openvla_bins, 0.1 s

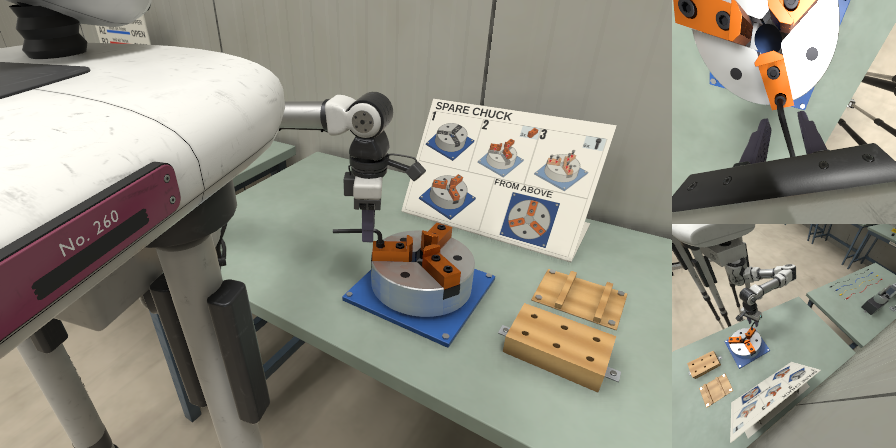R 62 10 878, 3 85 52, -12 52 -85, 38. Base. Camera 1463, -4 -85 -52

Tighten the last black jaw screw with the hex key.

128 128 128 128 128 128 151 128 128 128
